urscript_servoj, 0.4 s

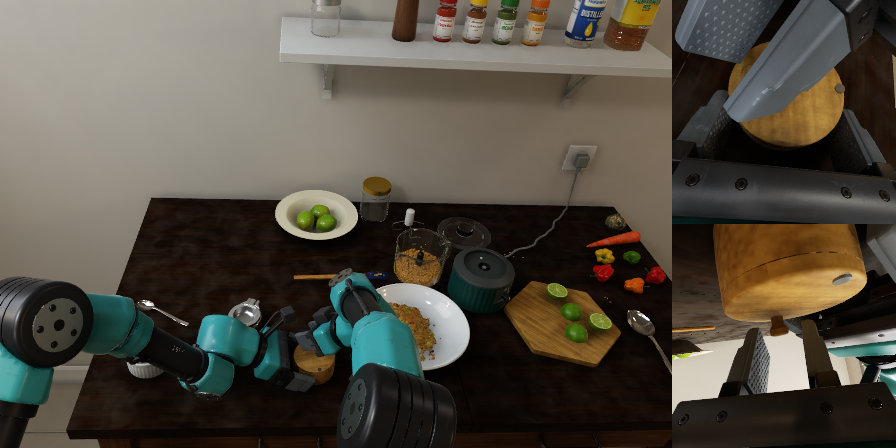R joints -11 48 76 33 41 -81, 746 -35 76, 23 69 -68, -93 37 5, 32. L joints -10 49 107 -78 -30 -156, 711 -31 25, 36 -78 -52, -91 -42 0, 89. Camera 20 -235 949, 77 17 -61, 27 -96 6
servoj([-0.1946, 0.8423, 1.3243, 0.5824, 0.7238, -1.4173]) # right
rq_move(167) # right
servoj([-0.1730, 0.8576, 1.8680, -1.3546, -0.5165, -2.7198]) # left
rq_move(14) # left

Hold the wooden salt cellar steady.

rq_move(48) # left
